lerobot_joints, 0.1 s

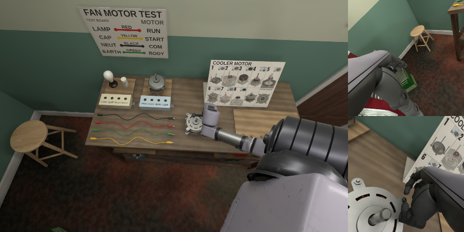R joints -25 22 91 -19 -60 91, 266 -503 74, 0 0 -100, 32 -95 0, 8, tips 15 30 109, 22 63 109, 5 44 74, -11 40 66, -27 38 60. L joints -52 49 123 -4 -37 59, 265 414 198, 0 0 -100, -99 -14 0, 96, tips 15 12 123, 26 -105 124, 5 -106 125, -16 -106 122, -40 -102 103. Torso joints 662. Base. Head -57 65. Camera 193 -51 953, 23 -35 -91, -84 -54 0
{"right_j1.pos": -25.4, "right_j2.pos": 22.3, "right_j3.pos": 91.3, "right_j4.pos": -19.0, "right_j5.pos": -60.1, "right_j6.pos": 91.4, "right_grip.pos": 8, "right_thumb_x.pos": 15.1, "right_thumb_y.pos": 30.5, "right_thumb_z.pos": 108.6, "right_index_x.pos": 22.3, "right_index_y.pos": 62.7, "right_index_z.pos": 109.4, "right_middle_x.pos": 5.0, "right_middle_y.pos": 43.6, "right_middle_z.pos": 74.3, "right_ring_x.pos": -11.3, "right_ring_y.pos": 40.1, "right_ring_z.pos": 66.1, "right_little_x.pos": -27.1, "right_little_y.pos": 37.7, "right_little_z.pos": 59.6, "left_j1.pos": -52.3, "left_j2.pos": 49.1, "left_j3.pos": 122.7, "left_j4.pos": -3.7, "left_j5.pos": -37.2, "left_j6.pos": 58.5, "left_grip.pos": 100, "left_thumb_x.pos": 15.0, "left_thumb_y.pos": 12.0, "left_thumb_z.pos": 123.1, "left_index_x.pos": 25.9, "left_index_y.pos": -105.5, "left_index_z.pos": 124.4, "left_middle_x.pos": 5.0, "left_middle_y.pos": -106.2, "left_middle_z.pos": 125.3, "left_ring_x.pos": -16.1, "left_ring_y.pos": -106.3, "left_ring_z.pos": 121.7, "left_little_x.pos": -39.7, "left_little_y.pos": -102.0, "left_little_z.pos": 103.2, "t1.pos": 662.0, "forward.pos": 0.0, "left.pos": 0.0, "turn_left.pos": 0.0, "pan.pos": -57.0, "tilt.pos": 65.0}

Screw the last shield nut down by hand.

{"right_j1.pos": -25.2, "right_j2.pos": 22.1, "right_j3.pos": 90.9, "right_j4.pos": -19.2, "right_j5.pos": -60.2, "right_j6.pos": 91.5, "right_grip.pos": 0, "right_thumb_x.pos": 15.1, "right_thumb_y.pos": 36.4, "right_thumb_z.pos": 108.6, "right_index_x.pos": 21.3, "right_index_y.pos": 57.7, "right_index_z.pos": 109.4, "right_middle_x.pos": 5.0, "right_middle_y.pos": 43.7, "right_middle_z.pos": 73.9, "right_ring_x.pos": -11.5, "right_ring_y.pos": 39.8, "right_ring_z.pos": 66.5, "right_little_x.pos": -27.4, "right_little_y.pos": 37.7, "right_little_z.pos": 59.0, "left_j1.pos": -52.3, "left_j2.pos": 49.1, "left_j3.pos": 122.7, "left_j4.pos": -3.7, "left_j5.pos": -37.2, "left_j6.pos": 58.5, "left_grip.pos": 100, "left_thumb_x.pos": 15.0, "left_thumb_y.pos": 11.9, "left_thumb_z.pos": 123.1, "left_index_x.pos": 25.9, "left_index_y.pos": -105.4, "left_index_z.pos": 124.4, "left_middle_x.pos": 5.0, "left_middle_y.pos": -106.2, "left_middle_z.pos": 125.3, "left_ring_x.pos": -16.1, "left_ring_y.pos": -106.3, "left_ring_z.pos": 121.7, "left_little_x.pos": -39.7, "left_little_y.pos": -102.0, "left_little_z.pos": 103.2, "t1.pos": 662.0, "forward.pos": -0.1, "left.pos": -0.1, "turn_left.pos": 0.0, "pan.pos": -57.0, "tilt.pos": 65.0}
